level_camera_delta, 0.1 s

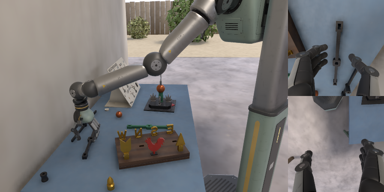R 487 175 1609, 0 100 0, -99 0 16, 126, tips 0 -75 145, 23 74 147, 0 74 147, -23 74 147. L -279 546 887, 5 100 0, -100 5 0, 57, tips 0 44 145, 23 -30 146, 0 -31 147, -23 -30 146. Base. Camera 609, -1 36 93, 100 2 0

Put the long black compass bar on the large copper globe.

R500500500 L498516497500498500487t500490500i500505500m500505500r500505500 B500500500
